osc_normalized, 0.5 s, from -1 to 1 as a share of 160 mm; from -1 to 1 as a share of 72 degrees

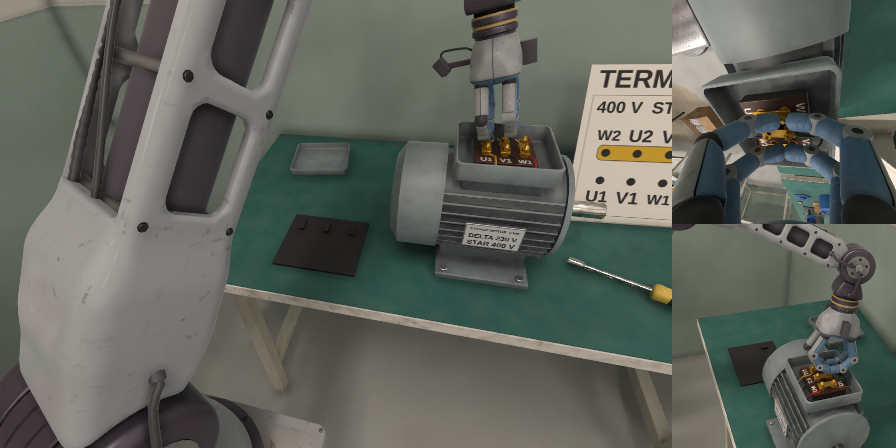R 831 -318 231, -23 -24 -94, 96 -19 -19, 5, tips 19 -11 131, 18 10 131, -18 7 130, -18 -6 130. Base. Camera 275 -214 535, 70 24 -68, 25 -96 -7

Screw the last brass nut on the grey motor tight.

[-0.038, 0.015, -0.001, -0.006, -0.021, -0.279, 1.00, 0.000, 0.007, -0.008, 0.000, 0.000, 0.000, 0.000, 0.000, 0.000, 0.000, 0.000, 0.000, 0.000, 0.000, 0.000]
